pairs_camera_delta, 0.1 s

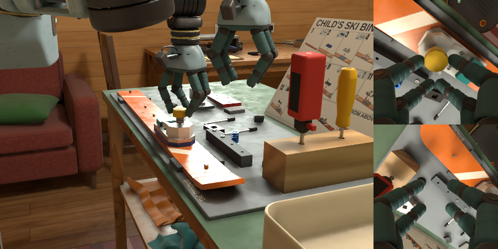R 95 -83 699, 0 95 30, -91 -12 40, 29, tips 18 -22 131, 19 22 131, -19 22 131, -19 -22 131. L -3 -37 867, 0 95 31, -82 -18 54, 28, tips 20 23 130, 19 -22 131, -19 -9 131, -19 7 131. Base. Camera 1140, 0 -95 -30

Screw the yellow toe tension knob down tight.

R: position x=+0 y=+0 z=+0 grip=-1 thumb thumb_x=+0 thumb_y=+0 thumb_z=+0 index index_x=+0 index_y=+1 index_z=+0 middle middle_x=+0 middle_y=+0 middle_z=+0 ring ring_x=+0 ring_y=+0 ring_z=+0 | L: position x=+0 y=+0 z=+0 rotation rx=+0.0 ry=+0.3 rz=+0.1 grip=+25 thumb thumb_x=-2 thumb_y=+14 thumb_z=+0 index index_x=+0 index_y=-13 index_z=+0 middle middle_x=+0 middle_y=-19 middle_z=+0 ring ring_x=+0 ring_y=+22 ring_z=+0 | base forward=+0 left=+0 turn_left=+0.0
